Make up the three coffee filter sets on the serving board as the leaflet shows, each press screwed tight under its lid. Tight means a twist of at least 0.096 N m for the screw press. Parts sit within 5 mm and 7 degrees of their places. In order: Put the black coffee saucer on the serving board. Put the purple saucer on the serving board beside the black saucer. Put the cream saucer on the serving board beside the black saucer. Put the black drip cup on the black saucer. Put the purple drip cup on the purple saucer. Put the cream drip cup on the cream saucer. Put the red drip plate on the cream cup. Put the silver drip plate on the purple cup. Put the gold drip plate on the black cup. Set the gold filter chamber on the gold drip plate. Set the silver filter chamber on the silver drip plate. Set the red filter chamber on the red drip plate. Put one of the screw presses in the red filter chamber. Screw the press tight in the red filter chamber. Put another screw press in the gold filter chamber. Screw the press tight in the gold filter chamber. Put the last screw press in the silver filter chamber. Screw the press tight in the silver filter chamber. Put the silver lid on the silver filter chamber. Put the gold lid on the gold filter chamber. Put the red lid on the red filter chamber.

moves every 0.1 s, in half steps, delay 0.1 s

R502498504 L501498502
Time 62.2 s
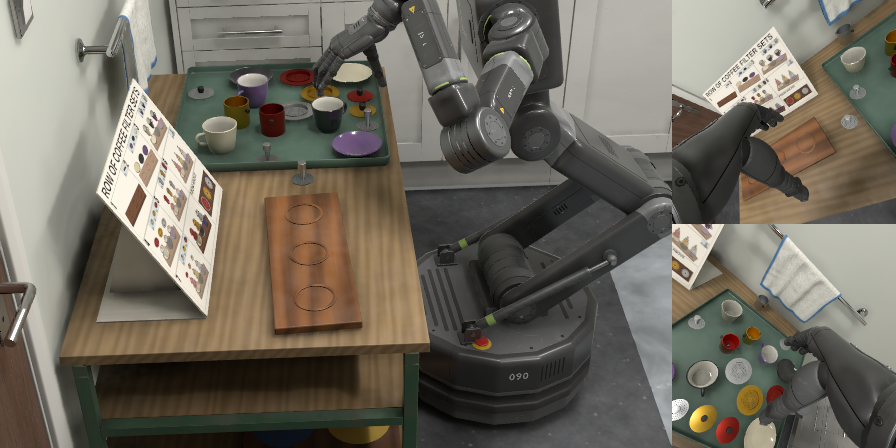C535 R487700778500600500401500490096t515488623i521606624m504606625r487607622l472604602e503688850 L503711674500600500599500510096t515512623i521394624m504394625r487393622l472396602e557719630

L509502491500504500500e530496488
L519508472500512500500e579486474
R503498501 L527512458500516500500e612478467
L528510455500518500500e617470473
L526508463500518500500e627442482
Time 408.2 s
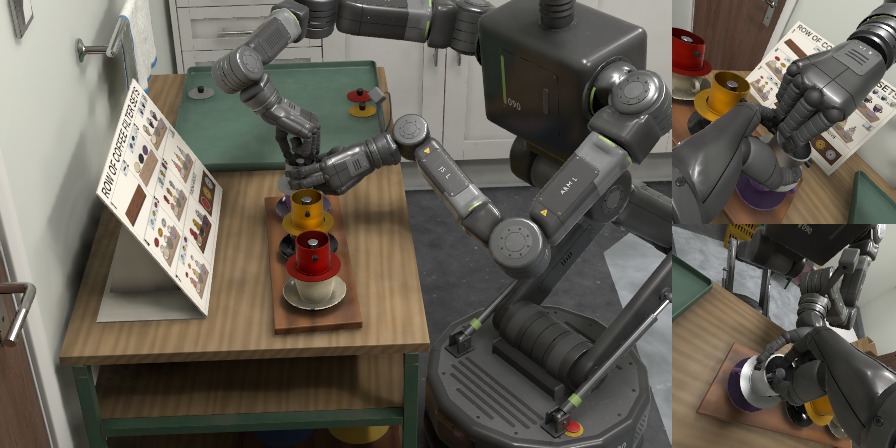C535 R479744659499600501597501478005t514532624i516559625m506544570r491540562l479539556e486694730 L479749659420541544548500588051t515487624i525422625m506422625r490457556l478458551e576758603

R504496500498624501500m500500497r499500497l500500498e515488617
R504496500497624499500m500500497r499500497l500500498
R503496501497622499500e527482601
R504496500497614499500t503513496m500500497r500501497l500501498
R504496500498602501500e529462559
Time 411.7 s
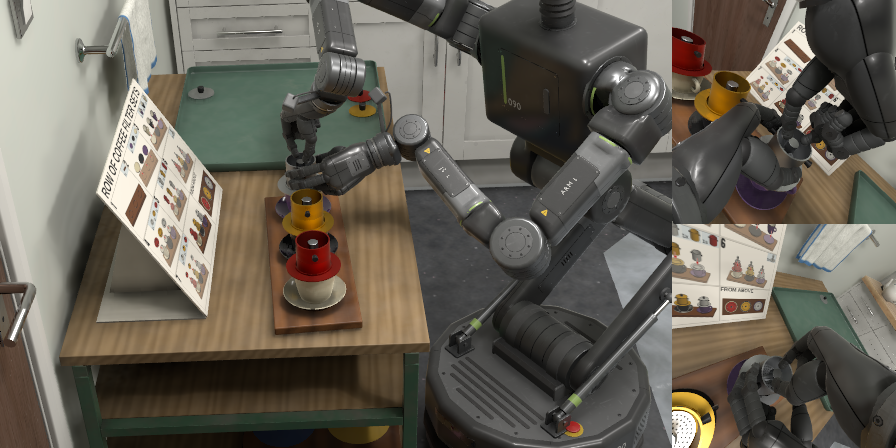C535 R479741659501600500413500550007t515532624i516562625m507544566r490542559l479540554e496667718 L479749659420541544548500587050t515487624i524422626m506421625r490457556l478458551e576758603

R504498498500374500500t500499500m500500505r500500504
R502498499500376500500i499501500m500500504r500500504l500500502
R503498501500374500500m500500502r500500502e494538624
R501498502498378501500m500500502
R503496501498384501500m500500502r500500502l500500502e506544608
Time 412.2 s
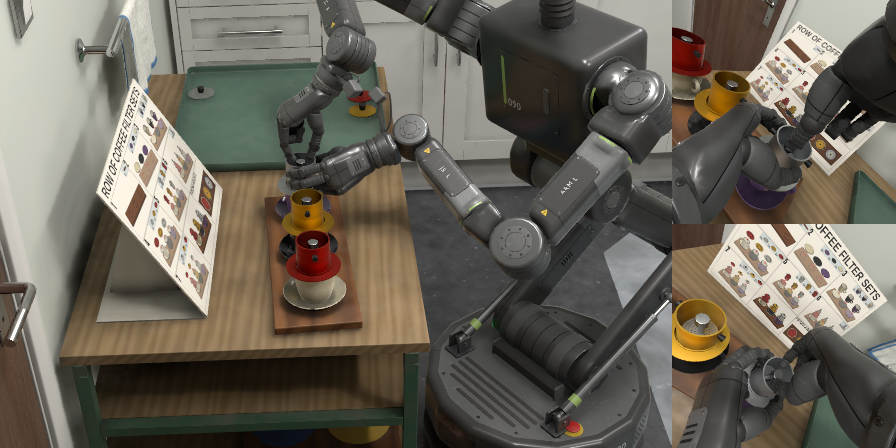C535 R479741659500600501412501452008t515531624i515564625m507544572r490541564l478540557e494673745 L479749659420541544548500587050t515487624i524422626m506421625r490457556l478458551e576758603

R503498501498396501500m499500502r500500502
R500498500498404501500
R500498500499410498500m500500502r500499501l501500501
R499498498499414498500e494548526
R500496500499414498500m500500501e484568513
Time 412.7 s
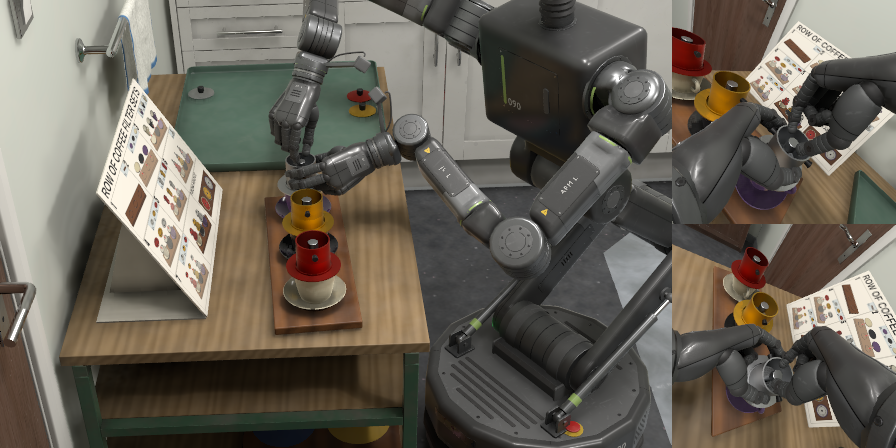C535 R479741659499600501465501406008t515531624i515564625m506544574r490540566l479540559e495683759 L479749659420541544548500588050t515487624i524422626m506422625r490457556l478458551e576758603

R500498500499412498500l500499501e479578500 Le500498500
R499498503500404500500e474584482
R500498500500398500500
R502498499500386500500
R504496498500380500500
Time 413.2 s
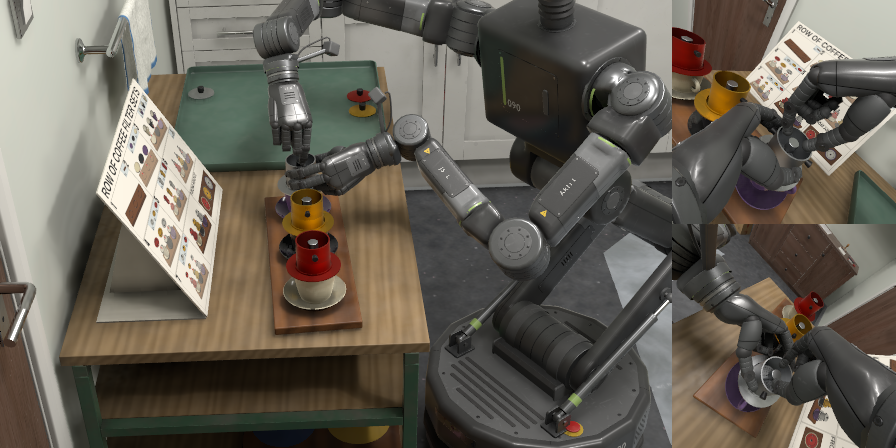C535 R478741659499600501542501409008t515531624i515564625m506544574r490540566l479539560e489698753 L479749659420541544548500588050t516487624i524422626m506422625r490457556l478458551e576759603

R505504497500408500500
R504514498500452500500
R503514501
hold
hold
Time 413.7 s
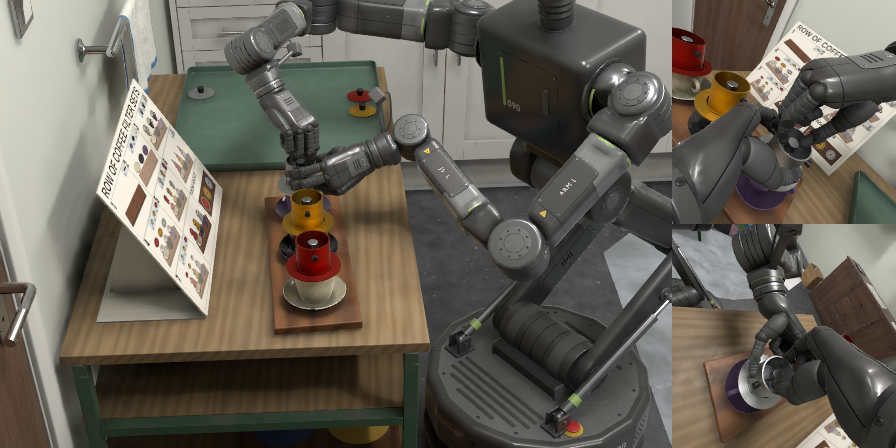C535 R479743659500600500575500434008t515531624i515563625m506544574r490540566l479539560e486701744 L479749659420541544548500588050t516487624i524422626m506422625r490457556l478458551e576759603

R502500499
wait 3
R503500501t500499500i500498500
R503502501i500496500
R503504501
Ri501495500
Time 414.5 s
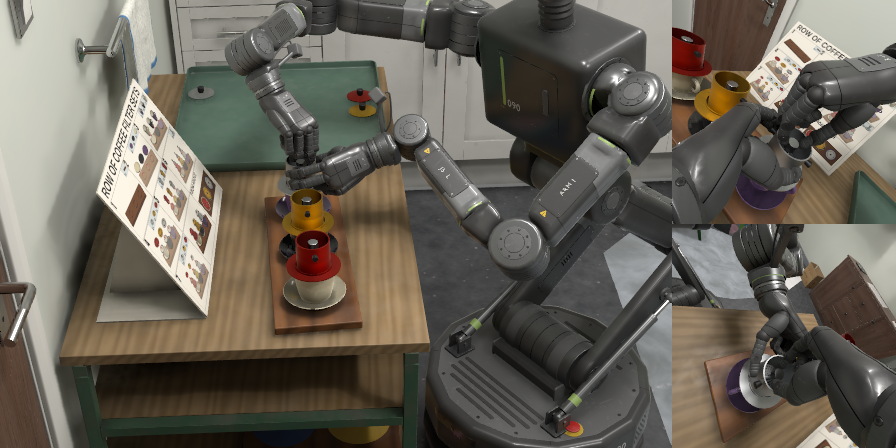C535 R479744659499600500575500434008t515530624i515561625m506544574r490540566l479539560e486701744 L479749659420541544548500588050t516487624i524422626m506422625r490457556l478458551e576759603

R502500499500508500500t500502500i500498500
R502498499500546500500t501507499i501493498m500500498r500500498l500501498
R501498502500588500500t502513497i502489496m500500497r500500497l501500497
R504498503500608500500t502514496i502487495m500500497e526484582
R503496501498606501500t502515496i502486495m500500497r500500497l501501497e526470565
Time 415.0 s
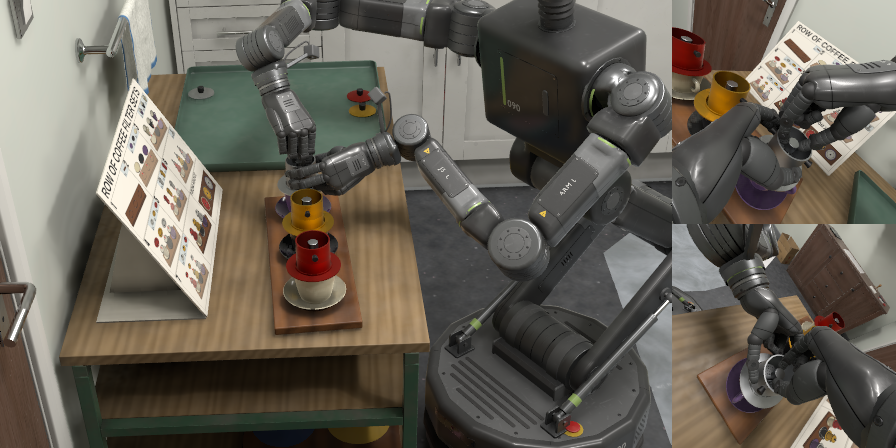C535 R479744660500600501531501405005t514532624i516559625m506544571r491540563l479539557e489701754 L479749659420541544549500587050t515487624i524423626m506422625r490457556l478458551e576759603

R504498498498602501500t503514496m500500497r500500497l501500497
R504498498498596501500m500500497
R504498498500594500500m500500497r500500497l500500498
R502498499500594500500e503472496
R502498499501596502500m500500497r499500497l500500498e498462479
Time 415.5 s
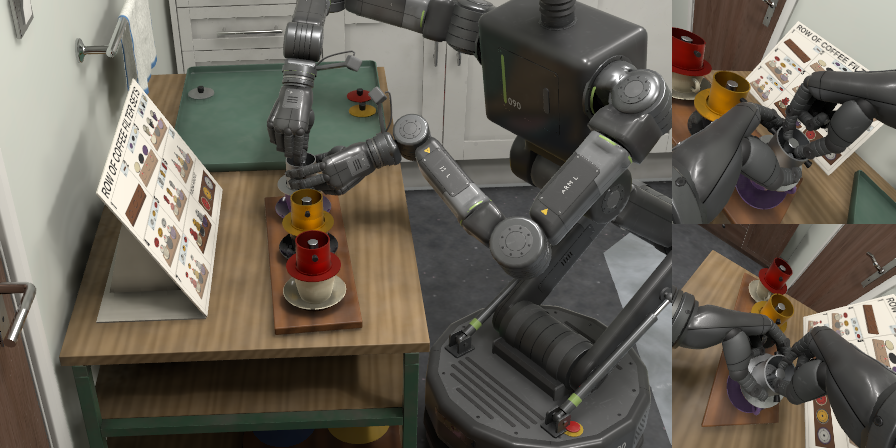C535 R478744660501600501461501408005t514532624i516559625m506544568r491540560l479540554e492694760 L479749659420541544548500587050t515488624i524423626m506422625r490457556l478458551e576758603

R504498500501598502500
R504498500501608502500m500500497r500501498l500501498e485464438
R504498500501616502500
R504498498501622502500m500501497e483462389
R504496498501624502500r499501499l500501499
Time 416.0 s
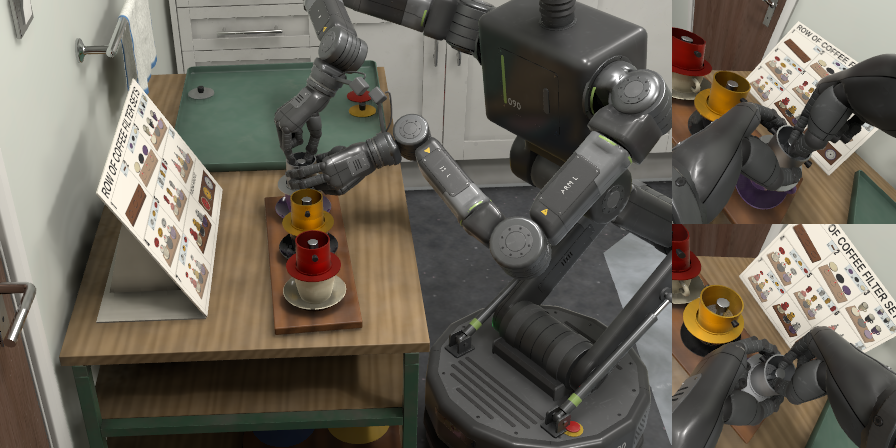C535 R478744660501600500404501473005t514532624i516559625m506544564r491541557l479541552e489686744 L479749659420541544548500588050t515488624i524423625m506422625r490457556l478458551e576758603

R504496498503626501500e495474376
R505498497503628501500e509458377
R505498497503626501500r500502499l500501500e528436378
R506496499503626501500e535438392
R504496500503626501500e533460405
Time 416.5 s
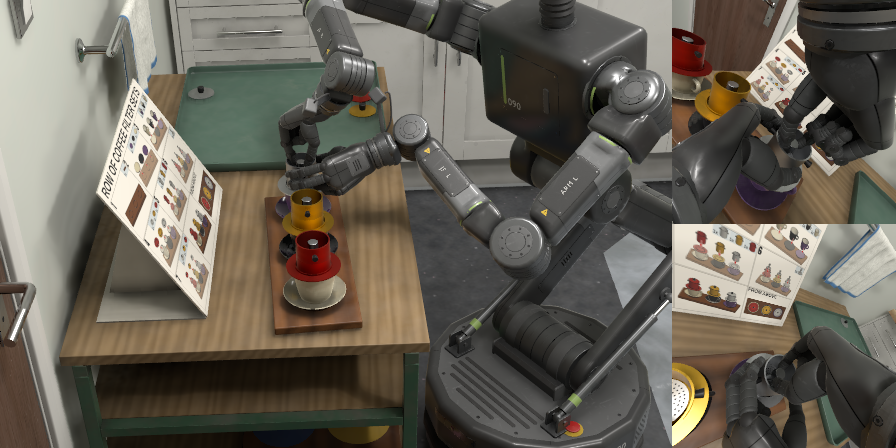C535 R479744660500600500435500576005t514532624i516559625m506545563r490543556l478542551e492675717 L479749659420541544548500588050t515487624i524423625m506422625r490457556l478458551e576758603

R504498498502616499500e530474420
R504496498500578500500
R505496497500534500500
hold
hold
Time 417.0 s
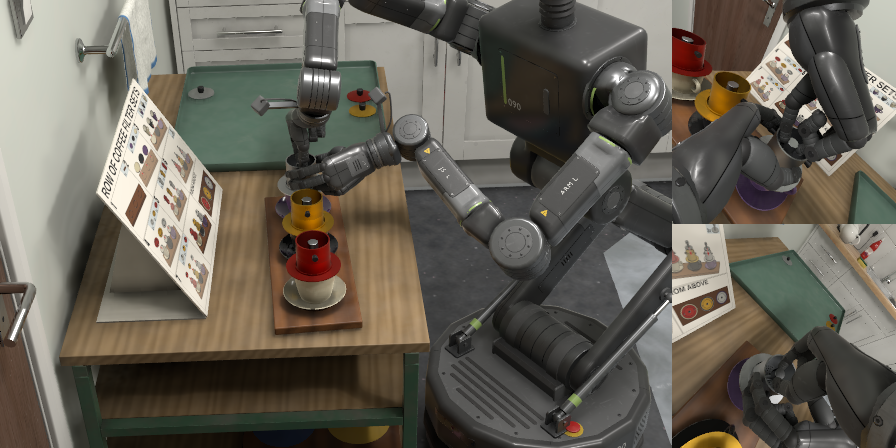C535 R479744660500600500474500597005t514532624i516559625m506545563r490543556l478542551e496671707 L479749659420541544548500588050t515487624i524423625m506421625r490457556l478458551e576758603

Rt503513496i502487495
Rt501506498i501494498
R504494498t500499500i500501500
R504484498500500500500
R504474498500494500500t500498500i500501500
R502478499500458500500t500498500e507478517
R502490499500418500500t500499500i500501500m500500501r500500501l500500501e504476537
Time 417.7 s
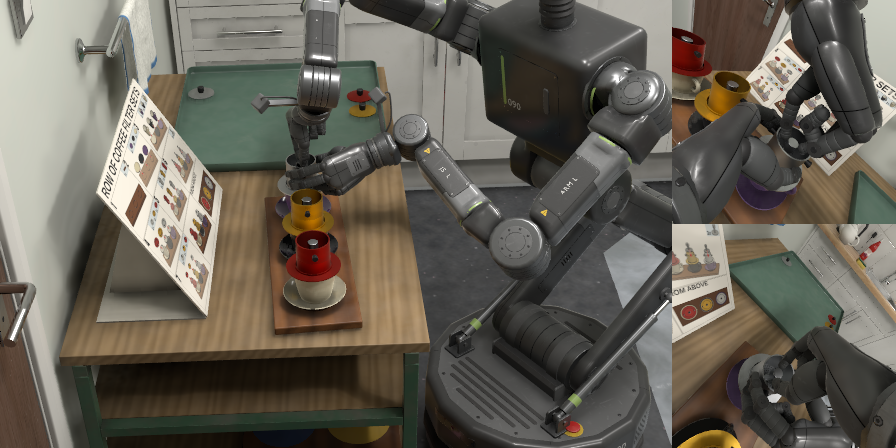C535 R479741659500600500466500594008t514531624i516562626m506545563r490543556l478542551e497669708 L479749659420541544548500587050t515487624i524423625m506422625r490457556l478458551e576758603

R503498501500392500500m500499505r500498504l501498503e499478557
R503498501500386500500m500499504r500499503l501497504
R500496500500386500500m500499507r500498506l500499504e493492583
R502496499500386500500m500500503r500499505l500499502
R504496500500384500500r500500504l500500502e493510606
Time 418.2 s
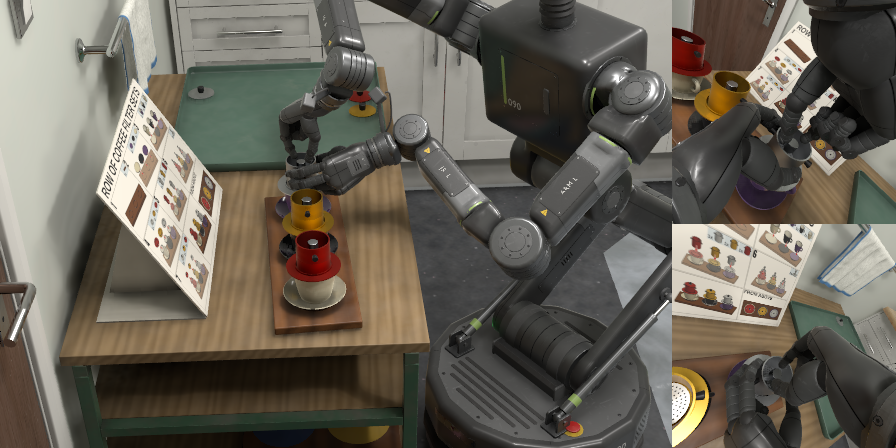C535 R479741659501600500408500539008t514530624i516563626m506544569r490541561l478540555e496666726 L479749659420541544548500587050t515487624i524423625m506422625r490457556l478458551e576758603

R504498500498386501500m500500502r500500502l500500502
R503498501498386501500r500500502e496538616
R501498502500386500500l500500502
R501498502500392500500m500500502r500500502e505544597
R503500501500396500500m500500502
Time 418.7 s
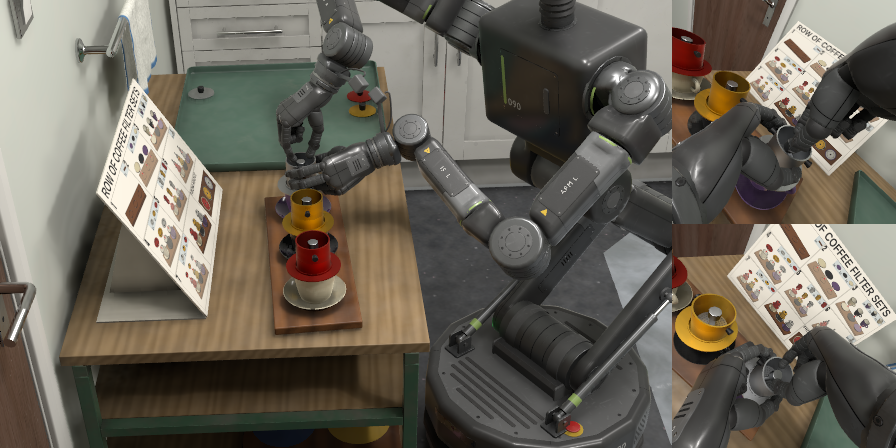C535 R479741659500600501415501448008t514530624i516563626m507544571r490540565l478540558e495675751 L479749659420541544548500587050t515487624i524423625m506421625r490457556l478458551e576758603

R502498499497404499500m500500502l501500501
R502498499497410499500m500500502
R500498500499412498500e489562526
R500498500499412498500l500499501e479580507
R500500500499410498500e476590493
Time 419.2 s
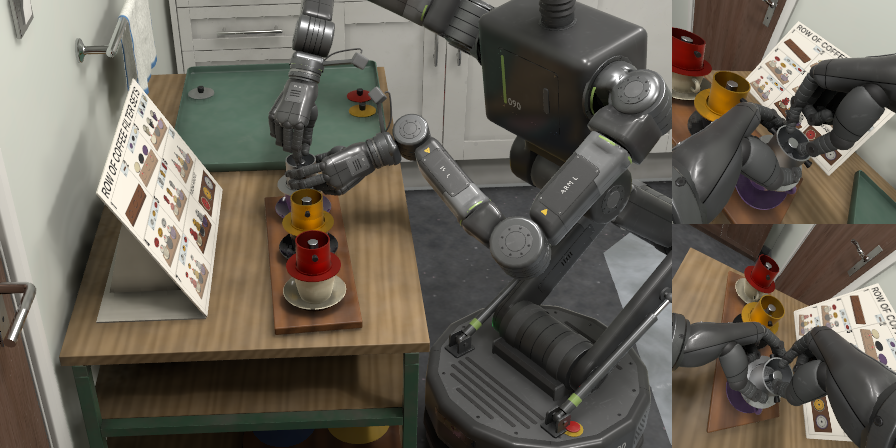C535 R479741659499600501483501401008t514530624i516563626m507543574r490541566l479539559e494687760 L479749659420541544548500588050t515487624i524423625m506422625r490457556l478458551e576758603

R502500499500404500500e472580469
R502498499500394500500
R502500499500410500500
R502512499499446498500
R503514501500482500500
